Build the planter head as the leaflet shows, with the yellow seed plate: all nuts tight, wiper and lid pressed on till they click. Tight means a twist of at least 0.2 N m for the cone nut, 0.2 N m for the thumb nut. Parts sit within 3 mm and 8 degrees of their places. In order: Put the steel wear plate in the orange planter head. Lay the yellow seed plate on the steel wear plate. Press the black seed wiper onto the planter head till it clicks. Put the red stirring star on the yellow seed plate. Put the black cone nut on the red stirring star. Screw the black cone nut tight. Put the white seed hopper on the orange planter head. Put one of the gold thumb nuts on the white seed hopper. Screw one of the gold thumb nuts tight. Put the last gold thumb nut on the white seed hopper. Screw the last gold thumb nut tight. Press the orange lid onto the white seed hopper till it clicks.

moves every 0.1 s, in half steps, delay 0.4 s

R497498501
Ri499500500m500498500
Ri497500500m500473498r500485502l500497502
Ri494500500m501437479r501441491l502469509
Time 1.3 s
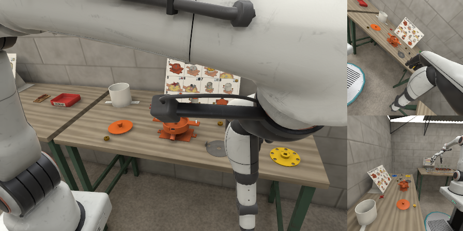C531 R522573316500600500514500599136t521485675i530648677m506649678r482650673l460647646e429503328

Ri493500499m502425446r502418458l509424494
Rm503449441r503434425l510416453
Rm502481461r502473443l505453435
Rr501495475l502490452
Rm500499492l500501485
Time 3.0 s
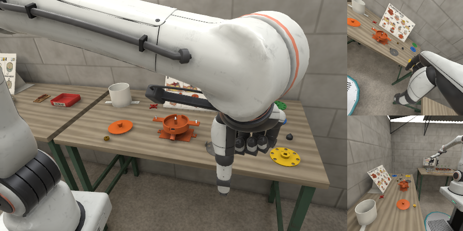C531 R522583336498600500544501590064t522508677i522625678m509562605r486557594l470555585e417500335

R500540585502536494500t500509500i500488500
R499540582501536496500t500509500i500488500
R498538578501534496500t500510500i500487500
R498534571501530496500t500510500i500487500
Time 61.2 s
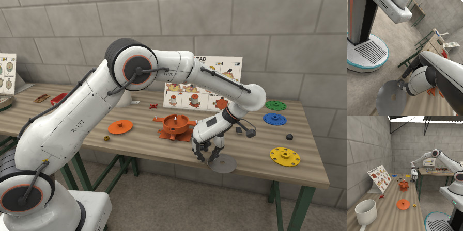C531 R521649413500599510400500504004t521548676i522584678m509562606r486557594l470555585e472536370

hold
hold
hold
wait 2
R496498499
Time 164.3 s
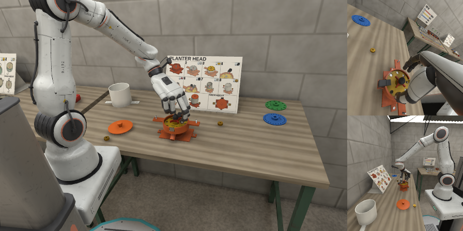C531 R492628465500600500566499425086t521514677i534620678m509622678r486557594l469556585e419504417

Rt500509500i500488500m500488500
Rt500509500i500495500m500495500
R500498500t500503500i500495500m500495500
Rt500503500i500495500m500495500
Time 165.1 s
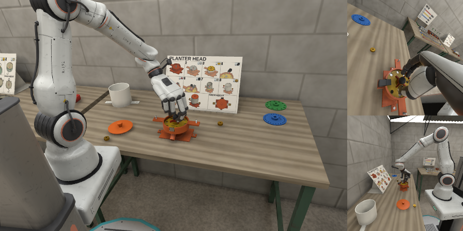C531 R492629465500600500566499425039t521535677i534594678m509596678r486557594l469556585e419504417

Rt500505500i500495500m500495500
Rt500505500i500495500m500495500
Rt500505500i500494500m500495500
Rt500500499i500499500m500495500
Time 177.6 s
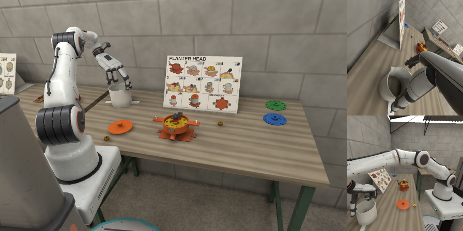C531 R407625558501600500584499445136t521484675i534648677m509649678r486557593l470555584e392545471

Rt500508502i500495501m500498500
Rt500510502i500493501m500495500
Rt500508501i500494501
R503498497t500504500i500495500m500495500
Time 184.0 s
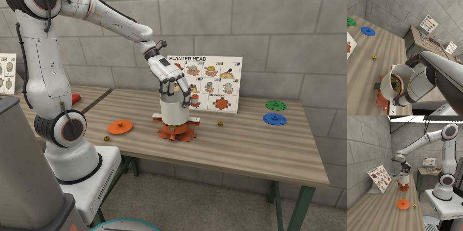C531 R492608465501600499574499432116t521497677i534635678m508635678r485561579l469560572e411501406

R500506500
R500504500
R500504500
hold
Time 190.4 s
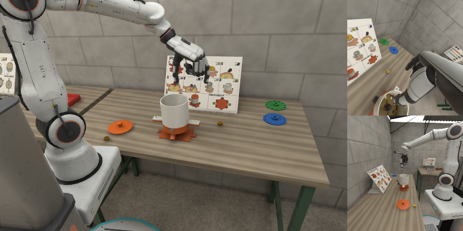C531 R512589469501600505598500481072t521501677i521627678m509562606r486557594l470556585e407500397

R542580508507468498500t500509493i502489485
R538580507506470500500t500509486i501496492
R535572504506474500500t501508484i501497498
R531566502505478498500t501506487i500497500
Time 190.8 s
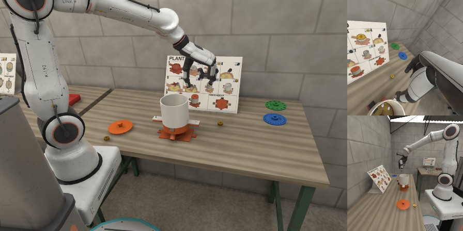C531 R523596472498600509600501509048t521515677i521608671m509562606r486557594l470556585e412500400

R528560504505480498500t501504492
R528558504504480499500t501504496i500499500
R530560504504478499500
R530562506506478500500t500503500
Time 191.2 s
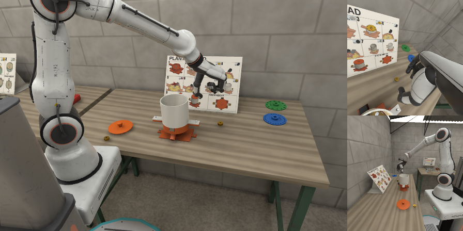C531 R532613474495599511595501532031t522528663i524599656m509562606r486557594l470556585e425503406

R531568509506476502500t500502500
R533576509506474502500t500502500
R531578509504476501500
R523572506504482501500
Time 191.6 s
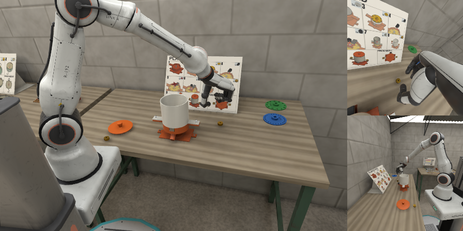C531 R539626474493599512588500548024t524534655i524597656m509562606r486557594l470556585e437508410

R511556504
R502538501503498499500
R497518501
hold
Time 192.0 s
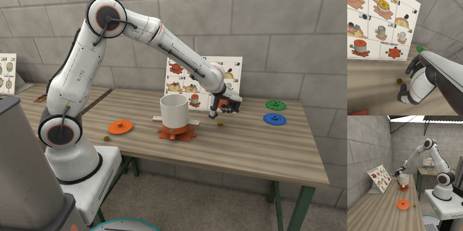C531 R546642476489599512577501564022t523536655i524597656m509562606r486557594l470556585e453517414

hold
hold
hold
hold
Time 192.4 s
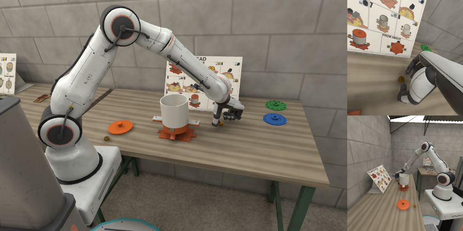C531 R548650476488599512574501567022t523536655i524597656m509562606r486557594l470556585e459522415

R496496501
hold
hold
hold
R498500499
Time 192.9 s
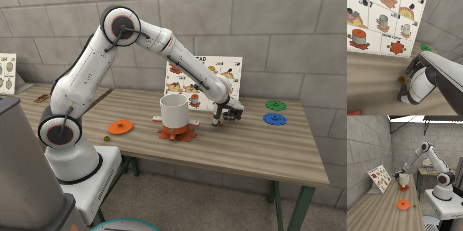C531 R548651476488599513574500567022t523536655i524597656m509562606r486557594l470556585e459522415

R495502502
R494504504
R494506506503500499500
R496508505
R497508501
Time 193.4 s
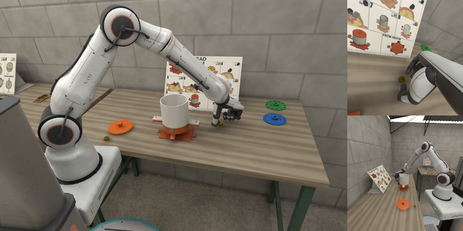C531 R548651477488599513575500567022t523536655i524597656m509562606r486557594l470556585e459522415

R498506499500500500500
R498508499
R498510499
R498510499
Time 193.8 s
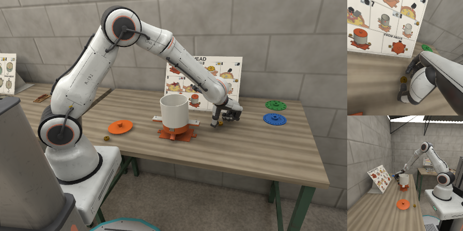C531 R547653478489598514574499567022t523536655i524597656m509562606r486557594l470556585e460523416

R498508499
R498504499
R498502499
R498502499
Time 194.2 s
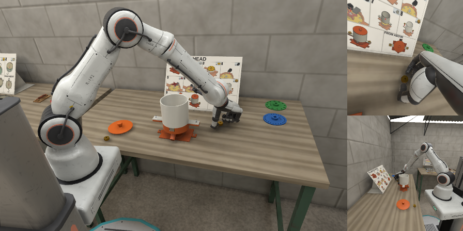C531 R547655478488598513574500567022t523536655i524597656m509562606r486557594l470556585e461524416

R498502499
R498498499
Rt500501500
hold
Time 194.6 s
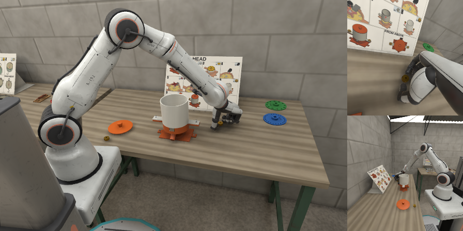C531 R547657478488598514574500567022t523536655i524597656m509562606r486557594l470556585e461525416

Rt501501500
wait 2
Rt500504500i500496500
hold
Ri501495500
Rt500502500i500495500
Rt500502500i500495500
Rt500502500i500495500
Rt500503500i501495500
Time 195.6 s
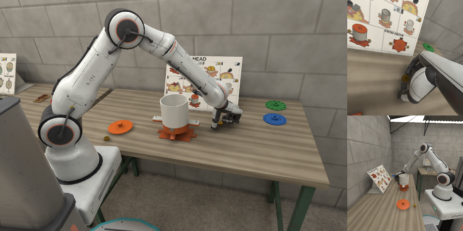C531 R547657478488598513574500567016t524541655i524593656m509562605r486557594l470556585e462525416

Rt500503500i501495500
Rt500500499i500498499
Rt501507497i501492496m500500497r500500497l501500497
Rt502514493i503486492m500499495r500500496l501500496
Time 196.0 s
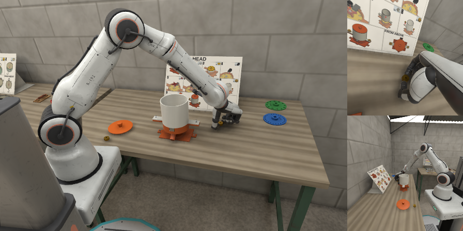C531 R547657478488598513574500567011t524543655i525588657m509561605r486557594l470556585e462525416

Rt502517493i503484492r500500496
Rm500500495r500500496l501501496
Rt502518494i503483492m500500495r500500496
Rm500500496r500501496l501501497
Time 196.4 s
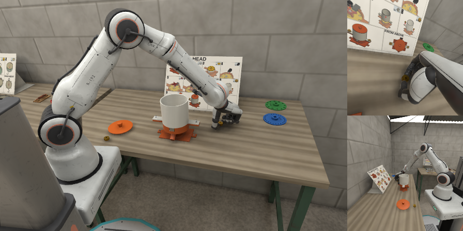C531 R547657478488598513574500567008t525544654i525585656m509562603r486557592l470556583e462525416

Rm500500496r500501496l500501497
R498488499t502517493m500500496r499501496l500501497
R496464499m500500496r499501496l500501497
R488446492500494500500m500501497l500501497
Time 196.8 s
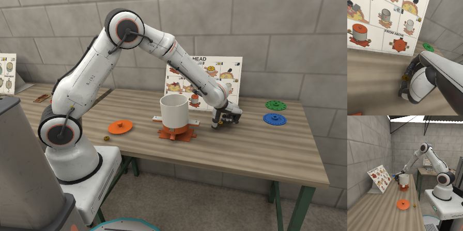C531 R547657478488598513574500567006t525545654i526585656m509561597r486557587l470557579e462525416

R470442477500480500500
R456446463500468500500m500502498r500502498l500501498
R451448459499462502500
R449452459499462504500
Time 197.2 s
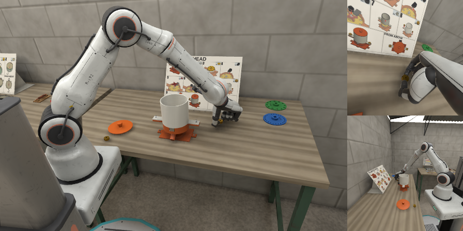C531 R547653478489598514575499567006t524546654i526585656m509561592r486558582l470558575e460523416

R447452458499462504500
R447452458499462502500
R447454458499462504500
R446460460499462504500
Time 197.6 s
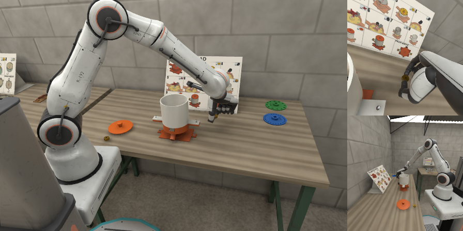C531 R538640471487599510557499582007t524546654i526585656m509563589r486560579l469560572e453516410

R445474464499466504500
R447492475498474506500
R459512490
R473522499
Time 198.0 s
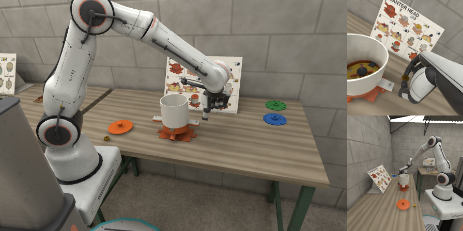C531 R528631463486599507535499594007t524546654i526585656m509563589r486560579l469560572e447511405

R485518501
Rt503517493m500501500r499501500
hold
R498498499
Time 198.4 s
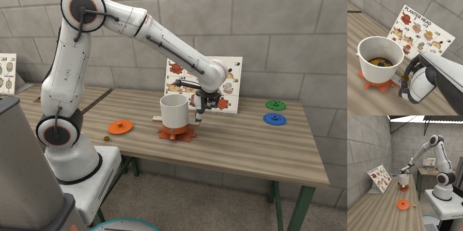C531 R517630457484599503518500598007t524546654i526585656m509563589r486560579l469560572e443509403

hold
R497504501
R497508503502498501500
R497510503
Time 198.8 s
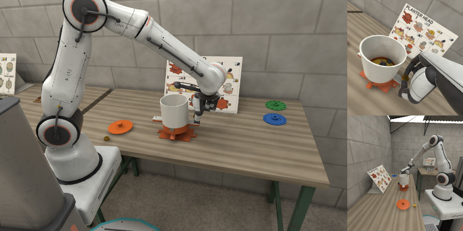C531 R516631458483598503518500598007t524546654i526585656m509564589r485561579l469560572e443509404

R500508500
R498508499
R498508499
R498506499
R498504499
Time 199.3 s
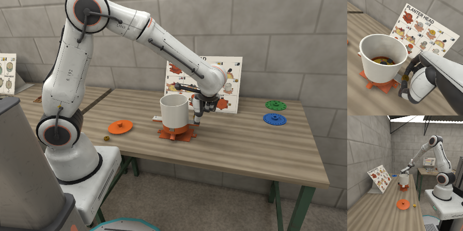C531 R516633458482598503517500599008t524546654i526585656m509564589r485561579l469560572e445510404

R498504499t504517493
R497504501
R497502501
R496504501
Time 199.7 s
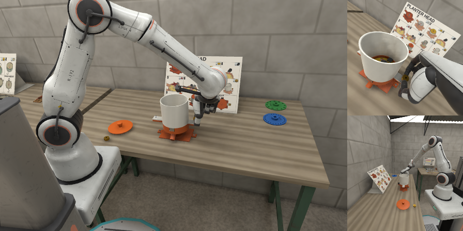C531 R516635458482598504517499599008t524546654i526585656m509564589r485561579l469560572e446511404

hold
hold
R497498501
hold
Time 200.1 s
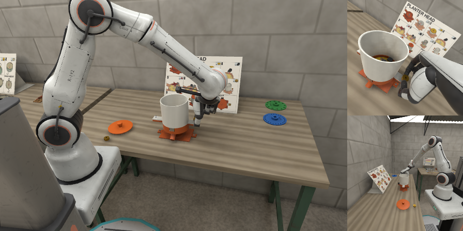C531 R516636458482598504517499599008t525545654i526584656m509564589r485561579l469560572e446511404

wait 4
R496500501t502510496i501490495
Rt500501500i500499500
Rt500499500i500501500
Rt500499500i500501500
Rt500498500i500502500
Ri500502500
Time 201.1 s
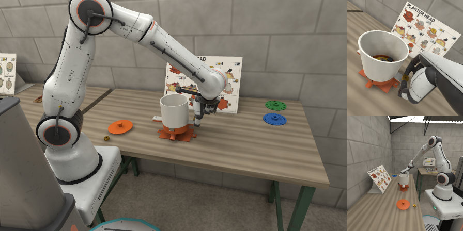C531 R516636458482598504517499599008t525545654i526585656m509564589r485561579l469560572e446511404

Rt500492501i499509500m500499505r500498503l500499502
Rt499493500m500498510r500497509l501497508
Rt499497500i498506500m500497511r500499507l501498505
Rm500500508r500499503l502497505
R498494499i499500500m500500505r500500503l501498504
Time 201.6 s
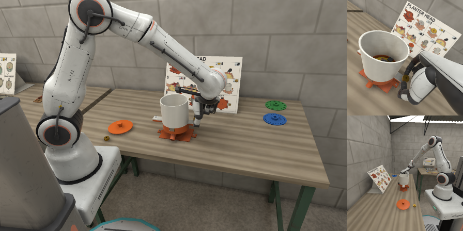C531 R515636458482598504517499599013t525542654i526588657m509564589r485561580l469560572e446511404

R498482499m500500504r500501504
R499474497r500501504l500500503
R497472497498500499500r500500503l501500502
R497478497t499495500i499505500l501501502
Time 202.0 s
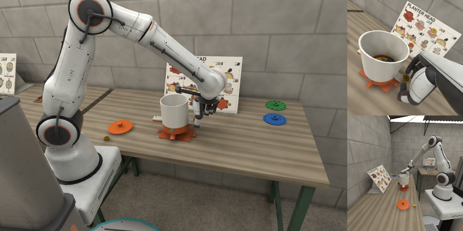C531 R515636458482598504517499599021t524537655i524596657m509562602r486558587l470555579e446511404

R498488499t497491509i498510509r500499502
Rt496488516i498515519
Rt499489518i499509516
Rt501492511i500504507
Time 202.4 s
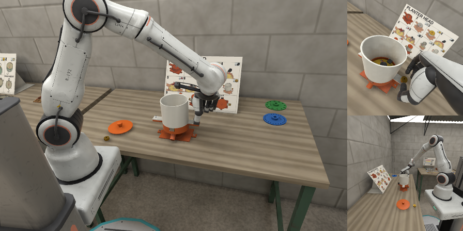C531 R515631458483598503517500599021t524537655i524596657m509561605r486558592l470555584e444510404

Rt501497504
Ri500500501
hold
Rt500502499
